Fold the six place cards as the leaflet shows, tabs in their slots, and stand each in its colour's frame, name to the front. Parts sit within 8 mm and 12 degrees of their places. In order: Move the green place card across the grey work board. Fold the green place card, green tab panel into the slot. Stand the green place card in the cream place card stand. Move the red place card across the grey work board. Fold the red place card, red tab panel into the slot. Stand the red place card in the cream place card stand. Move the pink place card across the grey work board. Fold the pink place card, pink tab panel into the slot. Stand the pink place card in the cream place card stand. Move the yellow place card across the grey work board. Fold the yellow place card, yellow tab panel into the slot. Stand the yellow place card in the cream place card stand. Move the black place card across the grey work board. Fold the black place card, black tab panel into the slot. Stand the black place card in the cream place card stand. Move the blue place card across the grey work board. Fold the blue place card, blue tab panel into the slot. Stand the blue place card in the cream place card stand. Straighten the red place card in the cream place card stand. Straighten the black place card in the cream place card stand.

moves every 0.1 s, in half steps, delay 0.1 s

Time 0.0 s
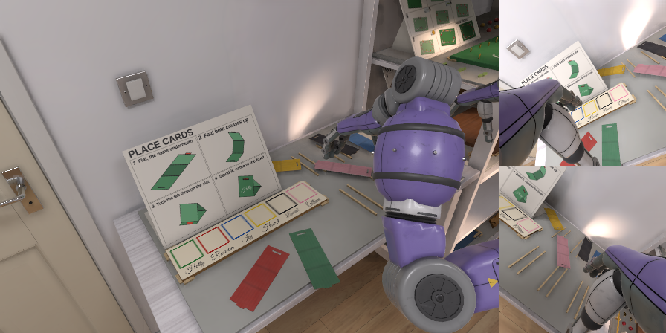C536 R627619434500600500437500577096t515488623i521606624m504606625r487607622e696596462 L545602385500600500563500423096t515512623i521394624m504394625r487393622e550607315

hold
Rt507504501i500503499m500501500
Rt537526501i501509496m500509499r500504499
Rt558557487i503525486m500522495r499513495
Rt550582467i505530479m500539483r497528485
Rt510588453i505528478m500535479r496531480
Rt485561464i503516485r496521484
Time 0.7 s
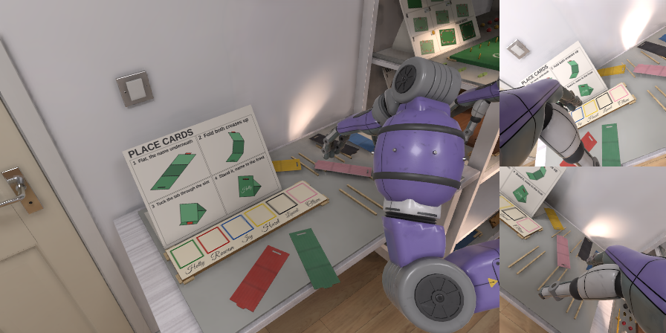C536 R627619435500600500437500578074t575540612i524627613m504630620r486621616e696596462 L545602385500600500563500423096t515512623i521394624m504394625r487393622e550607315

Ri501505495m501509491
Rt489509496i498497503m500502499
Rt496494506i493473521m500480515r500489509
Rt492479512i491441528m499425520r503447521
Rt482465511i493421519m501398485r506409498
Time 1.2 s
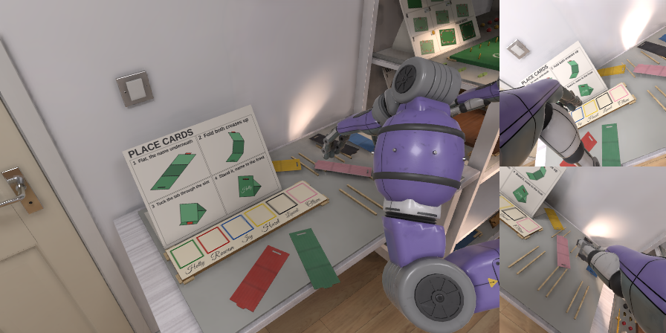C536 R627619435500600500437500578026t559600578i524634607m504648608r482640602e696596462 L545602385500600500563500423096t515512623i521394624m504394625r487393622e550607315

Rt470457500i497438506m503420455r507415458
Rt472463495m502466454r505453450
Rt482477494i500489498r502489469
Rt491490495i500497499m500499494
Rt497498497i500497499r500500495
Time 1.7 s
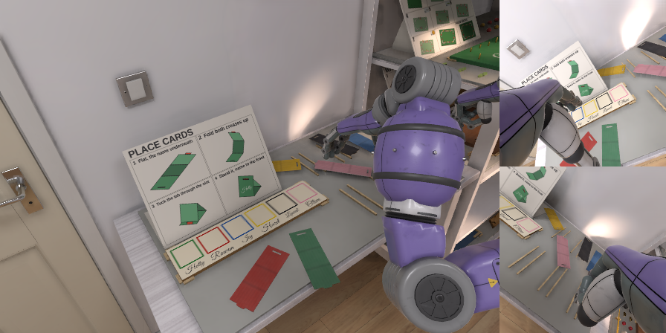C536 R627619434500600500437500577000t525548584i516554626m506544576r490540571e696596462 L545602385500600500563500423096t515512623i521394624m504394625r487393622e550607315

R499502498i501496499m500500499
R501510492493500500500t499499499
R503522481480500499500
R505532469466502500500e520520498
R508540455453504499500
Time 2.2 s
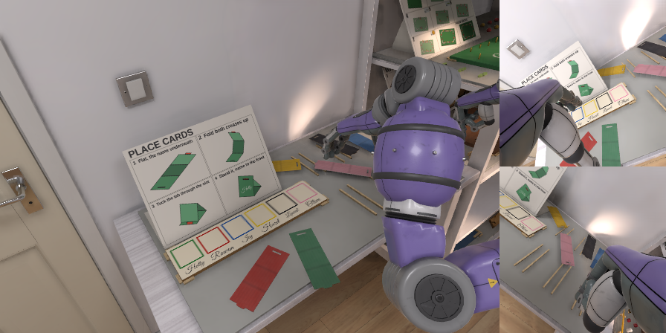C536 R628622432500600493437505577000t522544581i518548625m506544574r490540566e697599462 L545602385500600500563500423096t515512623i521394624m504394625r487393622e550607315

R512546440441506500500e535536495
R515544424428512499500e546540492
R518532414416520495500
R518514410404528491500e561544482
R516496411392536488500
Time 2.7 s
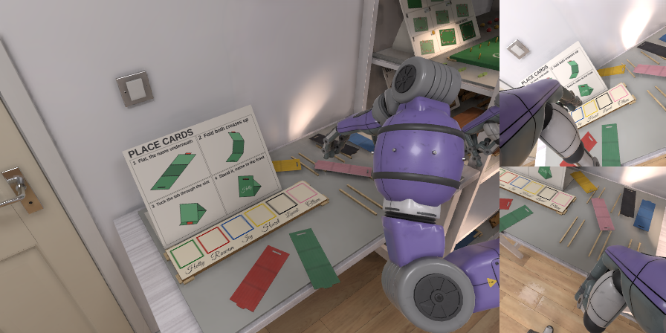C536 R630631415499584446443544569000t522544581i518548625m506544574r490540566e707609460 L545602385500600500563500423096t515512623i521394624m504394625r487393622e550607315

R511472424386546484500e575536475
R501452448381556476500
R488440479375566468500
R477442519376570462500
R470458558377574456500e579502462
